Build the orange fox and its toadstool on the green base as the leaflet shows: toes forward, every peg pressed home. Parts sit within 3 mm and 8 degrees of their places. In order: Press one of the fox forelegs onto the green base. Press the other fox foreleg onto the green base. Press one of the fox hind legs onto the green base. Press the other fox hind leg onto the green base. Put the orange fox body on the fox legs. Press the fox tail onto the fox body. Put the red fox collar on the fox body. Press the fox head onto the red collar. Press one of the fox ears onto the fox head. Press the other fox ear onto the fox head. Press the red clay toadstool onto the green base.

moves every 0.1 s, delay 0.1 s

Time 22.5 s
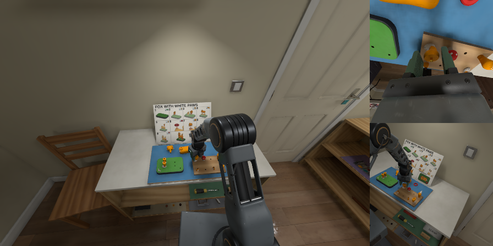C542 R517677364500600501587500549042e530564309

R500500500500500500463
hold
hold
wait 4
R499488499
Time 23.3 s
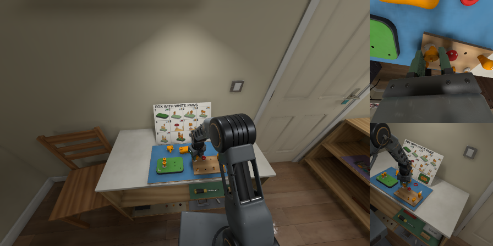C542 R517677364500600501587500549032e530564309

R495477499500502500500
R481473497500507500500
R465477495500513500500
R453486494500517500500
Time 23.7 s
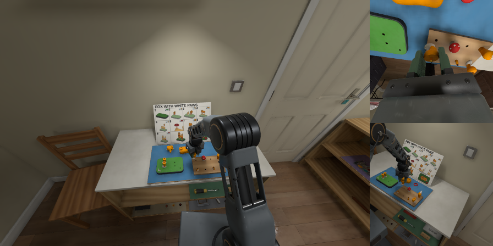C542 R511668363500600501591500542032e529560304

R449494493500519500500
R448502493500519500500
R453507494500517501500
R468513496500512501500
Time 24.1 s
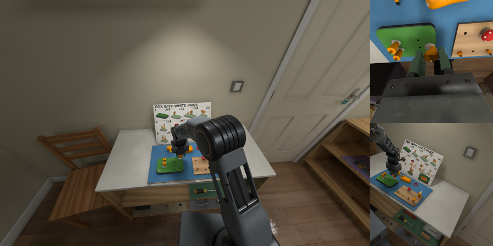C542 R487667361501600501599499513032e517562302

R485516498500506501500
R495511499
hold
hold
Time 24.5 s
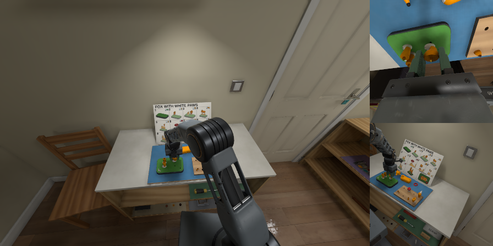C542 R483671360500600501600500508032e515565304

hold
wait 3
R499501501500501501500
R498503501500501502500
R499506501
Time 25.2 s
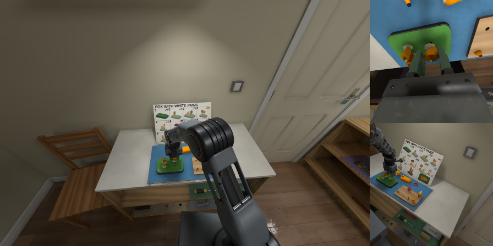C542 R483672360499600501600501507032e515565304

R500508500
R500509500
R500508500
R500505500
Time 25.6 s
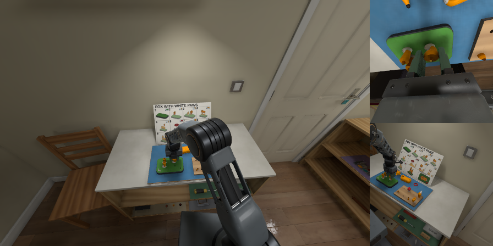C542 R482675360498600501600502507032e514567306

hold
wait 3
R500500500
hold
hold
